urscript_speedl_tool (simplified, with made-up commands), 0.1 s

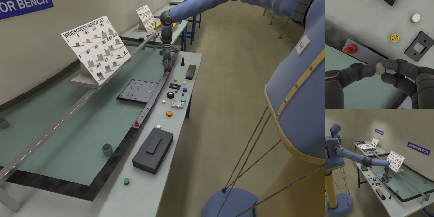R 29 621 1223, 0 100 0, 19 0 -98, 10, tips 0 -19 159, 15 14 160, -15 14 160. Base. Camera 701, 0 63 78, 100 0 0

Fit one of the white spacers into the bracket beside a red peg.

speedl(in_tool([0.002, 0.001, 0.048, 0.00, 0.00, 0.00]), a=5)
rq_move(255)
set_thumb([0.000, 0.000, 0.000])
set_index([0.000, 0.000, 0.000])
set_middle([0.000, 0.000, 0.000])
set_base([0.000, 0.000, 0.00])
